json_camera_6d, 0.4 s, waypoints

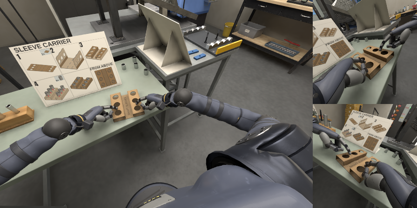R -50 37 639, -40 67 63, -65 -69 33, 0, tips 33 78 95, 30 111 120, 6 41 64, -10 37 59, -22 37 54. L -222 79 604, 40 46 79, -9 88 -47, 0, tips 33 -78 94, 30 -111 121, 5 -40 64, -10 -38 59, -22 -37 55. Base. Camera 534, 0 -64 -77
{"right": {"position": [-0.050, 0.037, 0.639], "rotation": [-0.652, 0.277, -0.706, -0.646, -0.690, 0.327], "gripper": 0.000, "thumb": [0.033, 0.078, 0.095], "index": [0.030, 0.111, 0.120], "middle": [0.006, 0.041, 0.064], "ring": [-0.010, 0.037, 0.059], "little": [-0.022, 0.037, 0.054]}, "left": {"position": [-0.222, 0.079, 0.604], "rotation": [0.914, -0.119, -0.388, -0.085, 0.878, -0.471], "gripper": 0.000, "thumb": [0.033, -0.078, 0.094], "index": [0.030, -0.111, 0.121], "middle": [0.005, -0.040, 0.064], "ring": [-0.010, -0.038, 0.059], "little": [-0.022, -0.037, 0.055]}, "base": [0.000, 0.000, 0.000]}

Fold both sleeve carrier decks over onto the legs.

{"right": {"position": [-0.074, 0.032, 0.612], "rotation": [-0.793, 0.216, -0.570, -0.532, -0.701, 0.475], "gripper": 0.000, "thumb": [0.033, 0.078, 0.095], "index": [0.028, 0.109, 0.121], "middle": [0.006, 0.041, 0.064], "ring": [-0.010, 0.038, 0.058], "little": [-0.022, 0.037, 0.054]}, "left": {"position": [-0.221, 0.081, 0.608], "rotation": [0.917, -0.126, -0.378, -0.086, 0.864, -0.496], "gripper": 0.000, "thumb": [0.033, -0.078, 0.094], "index": [0.026, -0.108, 0.122], "middle": [0.005, -0.040, 0.064], "ring": [-0.010, -0.037, 0.059], "little": [-0.022, -0.037, 0.055]}, "base": [0.000, 0.000, 0.000]}
